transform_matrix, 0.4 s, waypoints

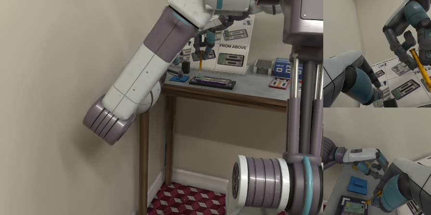R 637 249 935, 6 7 -100, 48 87 9, 0, tips 22 46 154, 24 69 155, 9 56 79. L 707 349 908, 88 -31 -36, -41 -10 -91, 0, tips 22 -45 154, 25 -71 155, 9 -55 93. Base. Camera -817 214 1254, 92 13 -37, 15 -99 3
right matrix: -0.874 0.482 0.060 0.637 0.485 0.871 0.072 0.249 -0.017 0.092 -0.996 0.935; gripper: 0.000; thumb: 0.022 0.046 0.154; index: 0.024 0.069 0.155; middle: 0.009 0.056 0.079
left matrix: -0.247 -0.407 0.879 0.707 -0.944 -0.104 -0.313 0.349 0.219 -0.907 -0.359 0.908; gripper: 0.000; thumb: 0.022 -0.045 0.154; index: 0.025 -0.071 0.155; middle: 0.009 -0.055 0.093
base: 0.000 0.000 0.000

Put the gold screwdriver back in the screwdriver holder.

right matrix: -0.877 0.477 0.057 0.637 0.480 0.875 0.070 0.249 -0.016 0.089 -0.996 0.937; thumb: 0.027 0.065 0.147; index: 0.027 0.050 0.148
left matrix: -0.244 -0.407 0.880 0.707 -0.946 -0.098 -0.308 0.349 0.211 -0.908 -0.361 0.907; gripper: 0.001; index: 0.024 -0.071 0.156; middle: 0.009 -0.054 0.093
